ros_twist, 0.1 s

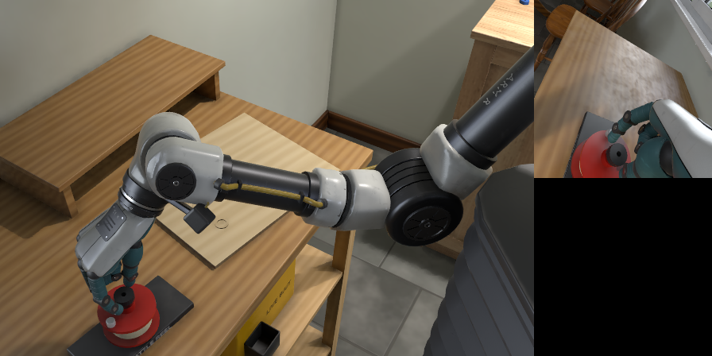R 566 -178 909, 0 0 -100, 88 48 0, 8, tips -2 31 125, 31 62 126, 7 45 69, -9 41 62, -21 39 57. Camera 433 301 1548, -9 -73 -68, -99 12 1

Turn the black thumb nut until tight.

twist: {linear: {x: 0.000, y: 0.000, z: 0.000}, angular: {x: 0.00, y: 0.00, z: 0.00}}
gripper: {position: 0.000}
thumb: {thumb_x: 0.035, thumb_y: 0.037, thumb_z: -0.002}
index: {index_x: -0.022, index_y: -0.032, index_z: -0.011}
middle: {middle_x: 0.000, middle_y: 0.000, middle_z: 0.000}
ring: {ring_x: 0.000, ring_y: 0.000, ring_z: 0.000}
little: {little_x: 0.000, little_y: 0.000, little_z: 0.000}
